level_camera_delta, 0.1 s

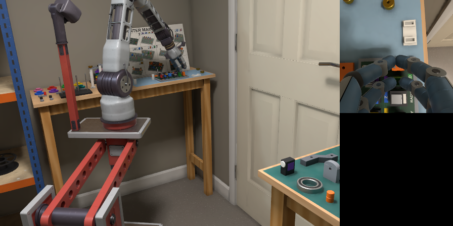R 47 368 1921, 38 88 28, 42 10 -90, 0, tips 18 -7 146, 18 6 146, -18 12 146, -18 -8 146. Base. Camera 1272, -2 32 95, 100 6 0

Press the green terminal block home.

R500502499500500499504t500494500i500506500m500502500r500495501
